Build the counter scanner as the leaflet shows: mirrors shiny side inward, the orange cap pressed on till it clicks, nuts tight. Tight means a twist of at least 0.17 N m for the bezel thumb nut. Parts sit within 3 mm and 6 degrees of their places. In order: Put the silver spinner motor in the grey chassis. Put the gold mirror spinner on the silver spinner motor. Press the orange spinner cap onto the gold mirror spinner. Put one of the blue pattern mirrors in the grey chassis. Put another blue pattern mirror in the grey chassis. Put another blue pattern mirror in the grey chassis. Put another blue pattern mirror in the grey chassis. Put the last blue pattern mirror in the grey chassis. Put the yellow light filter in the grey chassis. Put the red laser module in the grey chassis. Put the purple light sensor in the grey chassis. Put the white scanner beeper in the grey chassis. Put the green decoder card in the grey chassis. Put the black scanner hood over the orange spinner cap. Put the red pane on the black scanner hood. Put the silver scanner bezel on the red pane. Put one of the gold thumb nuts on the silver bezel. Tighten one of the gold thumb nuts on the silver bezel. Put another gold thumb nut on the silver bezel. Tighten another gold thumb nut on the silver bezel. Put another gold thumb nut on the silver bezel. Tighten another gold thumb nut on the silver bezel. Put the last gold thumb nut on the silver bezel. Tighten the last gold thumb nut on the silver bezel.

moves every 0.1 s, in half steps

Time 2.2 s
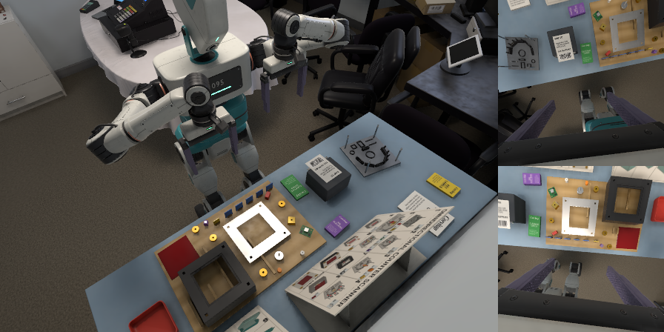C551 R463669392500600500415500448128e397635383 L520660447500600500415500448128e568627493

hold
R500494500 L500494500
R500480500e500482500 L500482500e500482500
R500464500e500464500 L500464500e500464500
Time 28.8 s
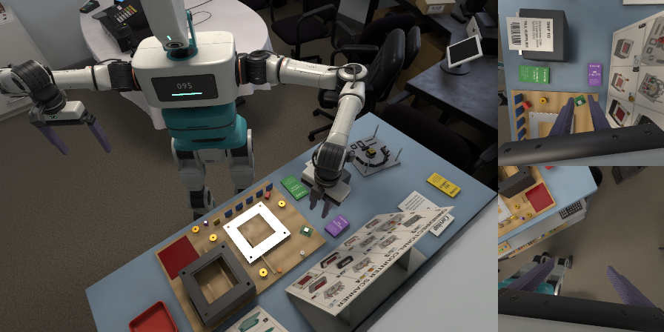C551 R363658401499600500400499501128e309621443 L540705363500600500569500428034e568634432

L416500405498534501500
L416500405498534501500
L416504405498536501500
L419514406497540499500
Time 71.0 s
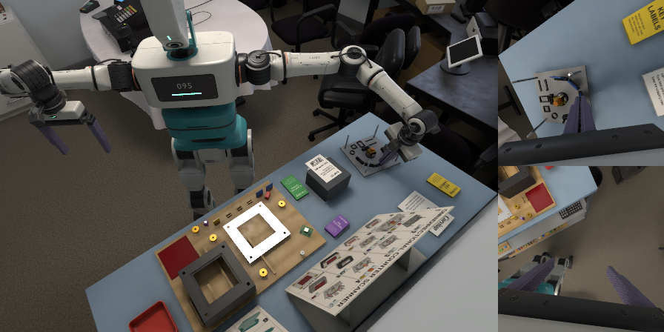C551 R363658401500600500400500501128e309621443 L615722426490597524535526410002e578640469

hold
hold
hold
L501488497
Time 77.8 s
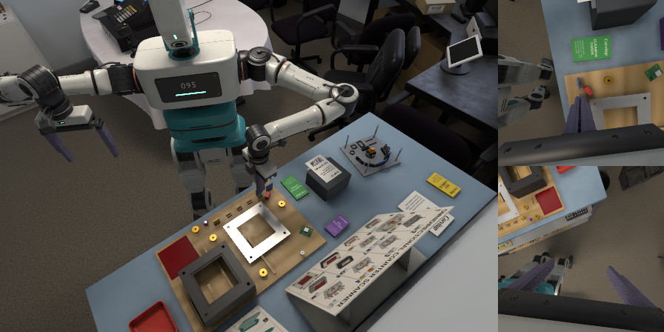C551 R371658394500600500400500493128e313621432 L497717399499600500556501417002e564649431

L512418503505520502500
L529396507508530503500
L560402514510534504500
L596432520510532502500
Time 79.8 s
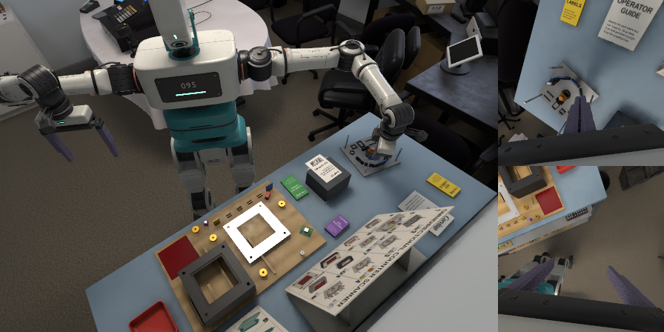C551 R371658394500600500400500493128e313621432 L604712423508597525469526409002e579639478

L505546513
hold
hold
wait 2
L500502500
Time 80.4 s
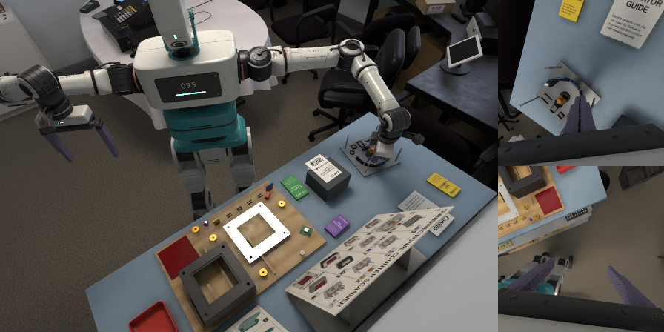C551 R371658394500600500400500493128e313621432 L604716424508597524469525408002e579639479

L501504497
L501506497502500499500
L500506500
L501508502
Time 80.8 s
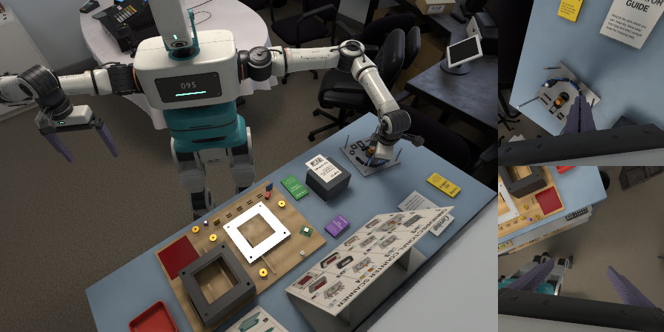C551 R371658394500600500400500493128e313621432 L604717424508596525469526409002e579640478

L502510504
L502510504
L501512502
L501510502
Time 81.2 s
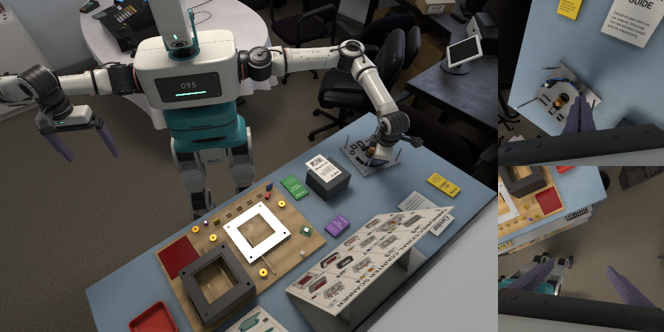C551 R371658394500600500400500493128e313621432 L605719424508596525469526409002e579640478

L501510502
L501510502
L501510502
L501510502
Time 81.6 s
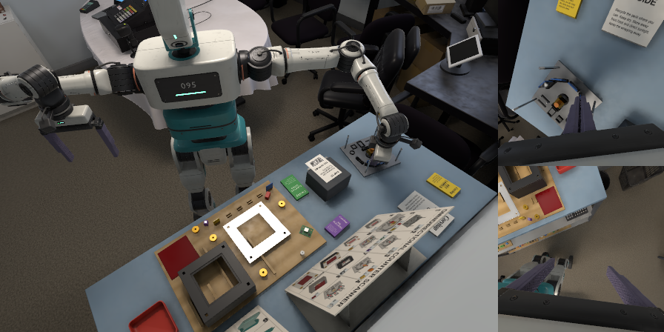C551 R371658394500600500400500493128e313621432 L605721425508596525469526409002e579640479

L501510502
L501508502
hold
L501506502
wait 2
L500502500
hold
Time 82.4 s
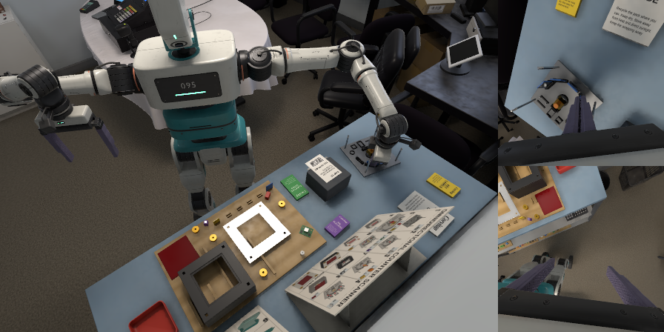C551 R371658394500600500400500493128e313621432 L605722425508596525469526409002e579640479

hold
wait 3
L500502500501500502514
L500502500501500502511
hold
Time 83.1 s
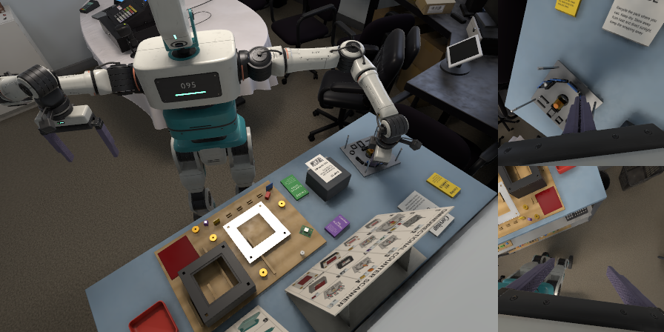C551 R371658394500600500400500493128e313621432 L605722425508596525469526409002e579640478

hold
hold
hold
L499488498
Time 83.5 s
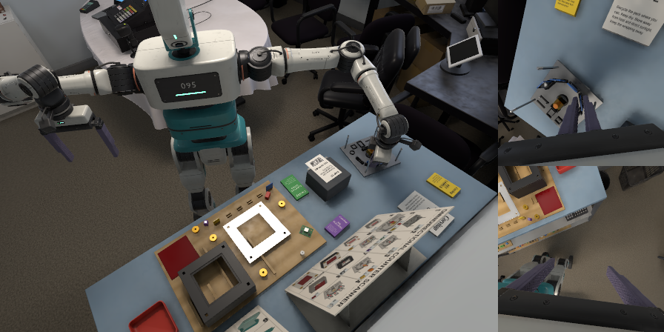C551 R371658394500600500400500493128e313621432 L605722425508596525469526409013e579640478

L497468493
L496442484500498500500
L492414477500496500500
L465416474496486500500
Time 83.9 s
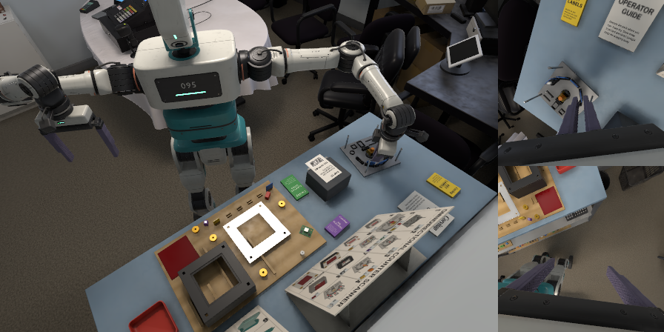C551 R371658394500600500400500493128e313621432 L603708421507597524471525408013e579640477

L419444473494474501500
L390472475492468501500
L378490478491466504500
L375500481491466504500
